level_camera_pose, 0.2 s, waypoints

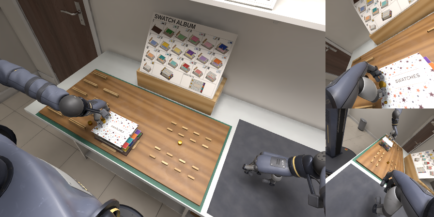R 349 632 233, 0 100 0, -88 0 48, 17, tips 17 24 107, 17 69 107, 6 43 74, -10 40 66, -21 39 60. L -242 654 493, 1 100 -1, -24 0 -97, 23, tips 15 -28 124, 24 -66 126, 6 -66 125, -10 -41 66, -21 -39 59. Base. Camera 748, 3 76 65, 100 -3 0
R587658308500600500412500548017t500500500i500500500m500500500r500500500l500500500 L439663373501600499476500403023t500500500i500500500m500500500r500500500l500500500 B500500500

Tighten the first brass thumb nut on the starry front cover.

Rt500499500m500500499r500500499l500500499 L439664373499600500522500403023i500501500m500501500r500500499
